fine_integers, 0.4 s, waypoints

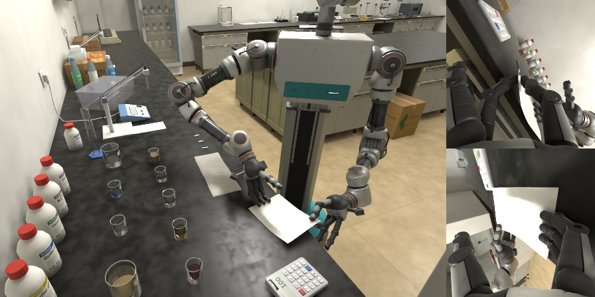R 534 -145 46, 58 56 -58, -41 -41 -81, 120, tips 0 -96 132, 23 41 147, 0 41 146, -23 40 147. L 597 16 32, 70 -71 0, -36 -36 86, 0, tips 0 7 147, 23 -91 138, 0 -9 148, -23 -92 138. Base. Camera 1310 -126 706, -84 -20 -51, -22 97 -1
53412,-14507,4616,-20570,8638,-4507,11962,0,-9634,13232,2303,4070,14669,0,4098,14602,-2303,4040,14664,59683,1637,3216,16534,2049,10147,0,0,734,14654,2303,-9098,13790,0,-921,14808,-2303,-9150,13804,0,0,0

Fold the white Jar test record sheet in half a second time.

53499,-14477,4226,-20528,8654,-4503,12306,0,-9617,13247,2303,4402,14632,0,4467,14691,-2303,4478,14689,58839,715,5781,17439,-1997,13657,0,0,56,14369,2303,-9078,13802,0,80,14436,-2303,-9150,13704,-11,-10,-3
